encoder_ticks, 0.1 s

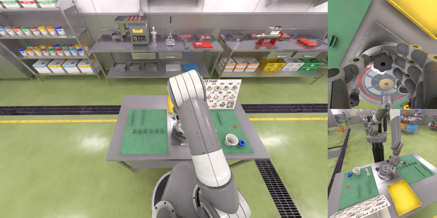R joints -52 46 -26 101 18 46 32, 532 291 116, 0 0 -100, 83 -56 0, 51, tips 0 -38 176, 30 36 178, 0 36 178, -30 36 178. Torso joints 905. Base. Camera 8 188 911, 55 25 -80, 41 -91 0
1462,2577,1755,3200,2249,2568,2410,51,0,-38,176,30,36,178,0,36,178,-30,36,178,905,0,0,2048

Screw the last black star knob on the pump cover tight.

1519,2558,1831,3204,2170,2542,2193,51,0,-38,176,30,36,178,0,37,178,-30,36,178,905,0,0,2048
